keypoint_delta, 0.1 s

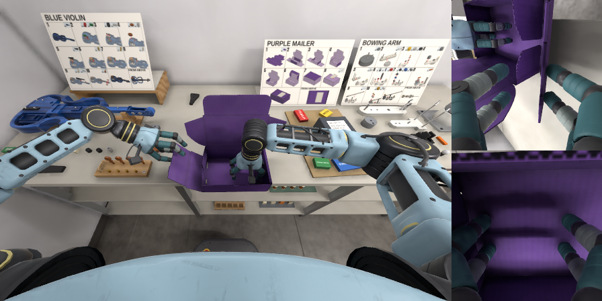R 77 525 263, 0 100 0, -100 0 0, 74, tips 18 -46 131, 19 45 131, -19 46 131, -19 -46 131. L -162 423 290, 74 67 1, -67 74 0, 38, tips 19 28 131, 19 -27 131, -19 -27 131, -19 28 132. Base. Head 0 55. Camera 541, 0 82 57, 100 0 0

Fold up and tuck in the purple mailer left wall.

R500509500507501501495501500t500500501i500506500m500500500r500499500 L545474502495506499506492499t500505500i500496500m500497500r500504499 B500500500
